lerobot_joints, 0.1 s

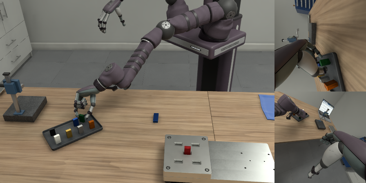R joints 15 4 13 121 134 -22 -150, 520 -195 286, 0 0 -100, 100 0 0, 114, tips 15 -24 137, 21 109 141, 4 109 141, -13 110 136, -28 111 118. L joints -21 103 -74 44 -46 -32 36, 920 83 39, 62 31 -72, -44 90 0, 19, tips 16 -17 139, 15 -67 141, 7 -35 79, -9 -32 69, -22 -32 62. Torso joints 532. Camera 1356 1116 849, -50 -68 -54, -78 62 -5
{"right_j1.pos": 14.6, "right_j2.pos": 4.1, "right_j3.pos": 13.4, "right_j4.pos": 120.8, "right_j5.pos": 134.0, "right_j6.pos": -22.5, "right_j7.pos": -150.3, "right_grip.pos": 100, "right_thumb_x.pos": 15.1, "right_thumb_y.pos": -24.4, "right_thumb_z.pos": 137.4, "right_index_x.pos": 21.0, "right_index_y.pos": 109.2, "right_index_z.pos": 140.6, "right_middle_x.pos": 4.0, "right_middle_y.pos": 109.5, "right_middle_z.pos": 140.5, "right_ring_x.pos": -12.5, "right_ring_y.pos": 110.0, "right_ring_z.pos": 135.9, "right_little_x.pos": -28.1, "right_little_y.pos": 111.1, "right_little_z.pos": 118.1, "left_j1.pos": -21.0, "left_j2.pos": 103.5, "left_j3.pos": -74.5, "left_j4.pos": 43.7, "left_j5.pos": -45.7, "left_j6.pos": -32.3, "left_j7.pos": 35.7, "left_grip.pos": 17, "left_thumb_x.pos": 15.6, "left_thumb_y.pos": -16.6, "left_thumb_z.pos": 139.5, "left_index_x.pos": 15.3, "left_index_y.pos": -67.5, "left_index_z.pos": 141.1, "left_middle_x.pos": 6.7, "left_middle_y.pos": -34.7, "left_middle_z.pos": 79.1, "left_ring_x.pos": -8.8, "left_ring_y.pos": -32.3, "left_ring_z.pos": 69.2, "left_little_x.pos": -22.4, "left_little_y.pos": -32.2, "left_little_z.pos": 61.8, "t1.pos": 531.9}

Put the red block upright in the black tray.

{"right_j1.pos": 14.6, "right_j2.pos": 4.1, "right_j3.pos": 13.4, "right_j4.pos": 120.8, "right_j5.pos": 134.0, "right_j6.pos": -22.5, "right_j7.pos": -150.3, "right_grip.pos": 100, "right_thumb_x.pos": 15.1, "right_thumb_y.pos": -24.4, "right_thumb_z.pos": 137.4, "right_index_x.pos": 21.1, "right_index_y.pos": 109.2, "right_index_z.pos": 140.6, "right_middle_x.pos": 3.9, "right_middle_y.pos": 109.5, "right_middle_z.pos": 140.5, "right_ring_x.pos": -12.6, "right_ring_y.pos": 110.0, "right_ring_z.pos": 135.9, "right_little_x.pos": -28.1, "right_little_y.pos": 111.1, "right_little_z.pos": 118.2, "left_j1.pos": -21.4, "left_j2.pos": 103.1, "left_j3.pos": -74.6, "left_j4.pos": 44.4, "left_j5.pos": -45.9, "left_j6.pos": -32.7, "left_j7.pos": 35.9, "left_grip.pos": 17, "left_thumb_x.pos": 14.7, "left_thumb_y.pos": -16.6, "left_thumb_z.pos": 139.5, "left_index_x.pos": 15.3, "left_index_y.pos": -68.3, "left_index_z.pos": 141.1, "left_middle_x.pos": 6.8, "left_middle_y.pos": -35.0, "left_middle_z.pos": 79.0, "left_ring_x.pos": -8.8, "left_ring_y.pos": -32.0, "left_ring_z.pos": 69.9, "left_little_x.pos": -22.5, "left_little_y.pos": -31.2, "left_little_z.pos": 62.3, "t1.pos": 532.0}
